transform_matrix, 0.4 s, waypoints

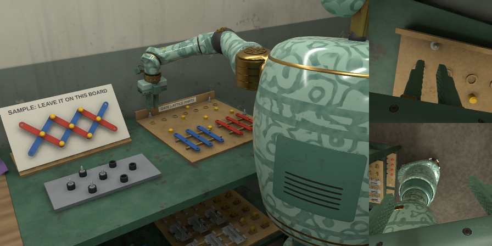R 344 -201 332, 0 0 -100, 0 -100 0, 110. L 222 754 74, 5 14 -99, 93 -37 0, 20. Base. Camera -804 -140 628, 74 53 -42, 57 -82 -3
right matrix: 1.000 0.000 -0.001 0.344 0.000 -1.000 0.001 -0.201 -0.001 -0.001 -1.000 0.332; gripper: 0.110
left matrix: 0.364 0.930 0.054 0.222 0.919 -0.368 0.142 0.754 0.152 -0.002 -0.988 0.074; gripper: 0.020
base: 0.000 0.000 0.000

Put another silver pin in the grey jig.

right matrix: 1.000 0.000 -0.001 0.344 0.000 -1.000 0.000 -0.201 -0.001 0.000 -1.000 0.332
left matrix: 0.363 0.930 0.060 0.234 0.918 -0.368 0.148 0.776 0.160 0.001 -0.987 0.033
